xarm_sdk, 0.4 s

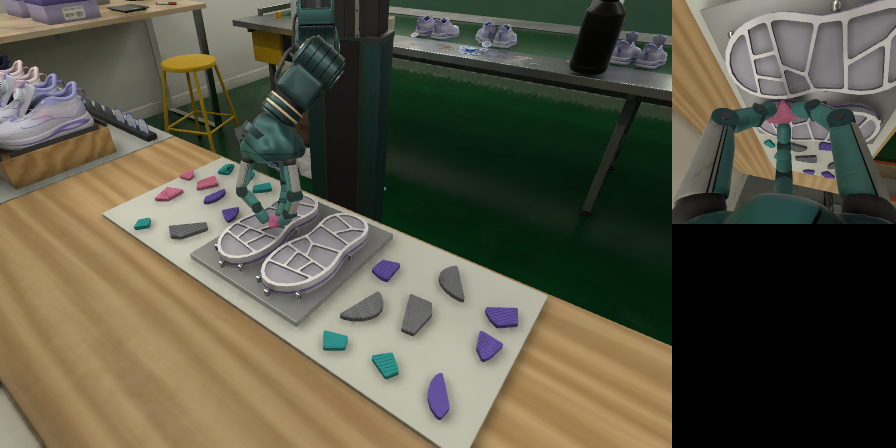R 560 148 911, 28 9 -96, -59 80 -10, 22, tips 0 -19 152, 17 10 152, -17 10 152. Base. Camera 1033 469 1300, -74 -33 -59, -40 92 -1
arm.set_servo_cartesian([559.6, 147.7, 911.4, -174.2, 15.9, -141.7])
arm.set_gripper_position(128)
arm.move_thumb(0.0, -19.0, 152.0)
arm.move_index(16.9, 9.7, 152.2)
arm.move_middle(-17.1, 9.9, 152.3)
base.move(0.0, 0.0, 0.0)

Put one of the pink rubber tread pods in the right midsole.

arm.set_servo_cartesian([559.7, 192.3, 892.2, -178.4, 1.5, -108.8])
arm.set_gripper_position(45)
arm.move_thumb(0.0, -15.0, 150.5)
arm.move_index(11.7, 6.2, 149.6)
arm.move_middle(-10.8, 6.3, 149.6)
